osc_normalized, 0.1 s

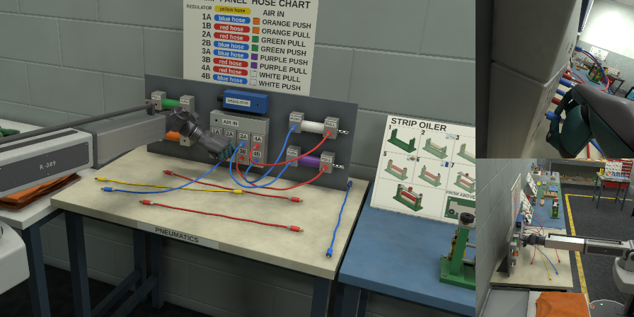R 909 -150 61, 39 -17 -90, 14 -96 24, 0, tips 16 37 104, 19 58 102, 7 32 69, -8 28 64, -17 30 56. Base. Camera -456 -975 719, 80 46 -38, 51 -86 4

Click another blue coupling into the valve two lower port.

[0.012, 0.003, -0.005, 0.000, 0.000, 0.000, 1.00, 0.000, 0.000, 0.000, 0.000, 0.000, 0.000, 0.000, 0.000, 0.000, 0.000, 0.000, 0.000, 0.000, 0.000, 0.000, 0.000, 0.000, 0.000]
